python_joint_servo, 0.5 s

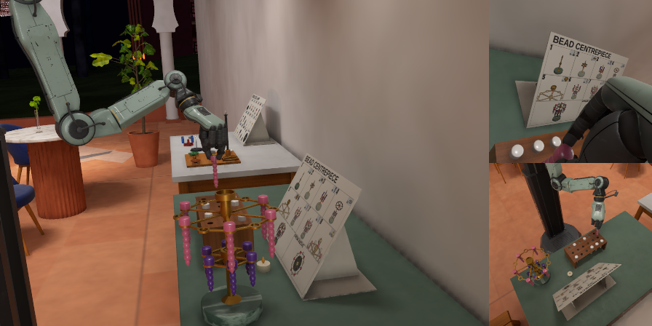R joints -20 6 108 -35 -95 57, 569 62 270, 2 -2 -100, 70 -72 3, 9, tips 20 34 149, 21 72 150, 8 53 78, -13 51 69. Torso joints 819. Camera 400 -1418 594, 17 96 -23, 98 -19 -5
arm.servo_j([-0.349, 0.108, 1.877, -0.605, -1.650, 0.995])
arm.gripper.move(0.009)
arm.move_thumb(0.020, 0.034, 0.149)
arm.move_index(0.021, 0.072, 0.150)
arm.move_middle(0.008, 0.053, 0.078)
arm.move_ring(-0.013, 0.051, 0.069)
torso.move(0.819)

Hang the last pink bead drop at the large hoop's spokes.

arm.servo_j([-0.169, 0.109, 2.069, -0.547, -1.732, 0.754])
arm.gripper.move(0.000)
arm.move_thumb(0.020, 0.041, 0.147)
arm.move_index(0.022, 0.065, 0.148)
arm.move_ring(-0.013, 0.050, 0.070)
